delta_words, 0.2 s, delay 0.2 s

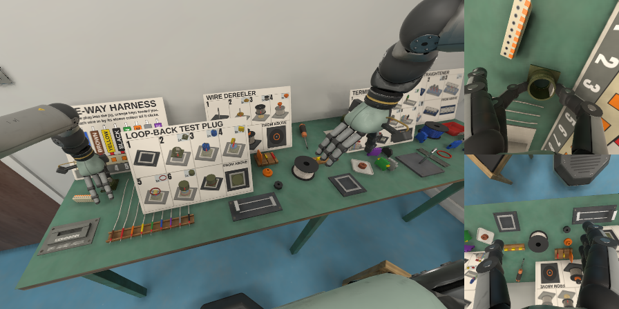R 328 324 352, 0 100 0, -97 0 -24, 126, tips 0 -75 145, 23 74 147, 0 74 147, -23 74 147. L -510 553 421, 0 100 0, -40 0 92, 40, tips 0 30 145, 23 -90 139, 0 -27 146, -23 -92 138. Base. Head -14 43. Camera 584, 0 69 72, 100 0 0

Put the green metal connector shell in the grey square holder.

R right 0 tipaway 0 L right 6 up 27 near 6 close 15t500487496i500505503m500519494r500503502 B500500500 E499500
